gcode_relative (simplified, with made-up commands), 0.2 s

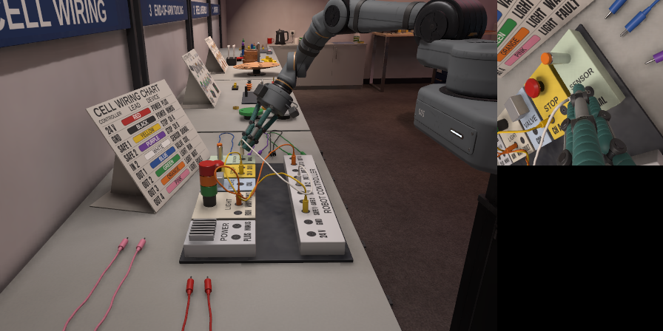R 493 -466 83, 55 31 -77, 8 -95 -32, 16. Base. Camera 474 678 475, 1 -93 -37, -100 0 -2

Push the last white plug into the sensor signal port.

G91 G1 X-0.5 Y0.2 Z-1.5 A-0.6 B0.3 C0.0 S8.7
